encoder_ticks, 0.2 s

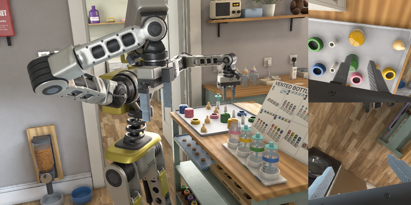R joints -3 112 34 112 -57 108 -145, 304 -353 368, 0 0 -100, 0 100 0, 110. L joints 97 104 -92 115 -89 95 -43, 283 480 169, 0 0 -100, -81 -59 0, 34. Torso joints 485. Base. Camera 647 -977 598, -47 83 -28, 88 48 -6
2015,3319,2439,3326,1405,3274,397,110,3155,3233,1002,3360,1030,3131,1562,34,485,0,0,2048

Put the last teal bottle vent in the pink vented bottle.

2015,3318,2438,3328,1403,3273,398,110,3157,3290,993,3296,1012,3129,1441,34,485,0,0,2048
